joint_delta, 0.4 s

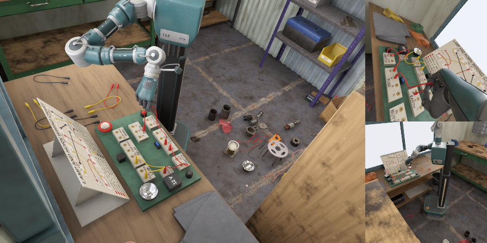R joints 64 32 -79 131 33 -104 89, 429 -3 961, 1 0 -100, 100 -3 1, 0, tips 17 42 107, 20 51 108, 6 45 63, -10 43 56, -22 42 51. Torso joints 723. Base. Camera 1211 182 1791, -67 -3 -74, -19 97 14

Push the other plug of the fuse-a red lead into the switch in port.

Rt502511493i501489493m500500500r500500500l501500500
